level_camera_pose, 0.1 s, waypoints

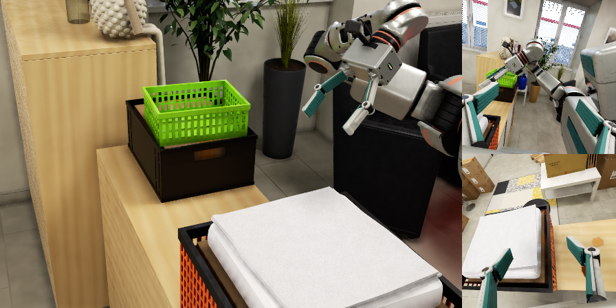R 215 448 1013, -58 68 -45, -55 8 83, 108. L 505 333 860, -34 7 94, 94 0 34, 144. Camera 1662, 2 47 88, 100 -4 0
R554612503442568455445508583108 L626583465466507594594500534144

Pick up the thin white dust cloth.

R549615481449574455439506579103
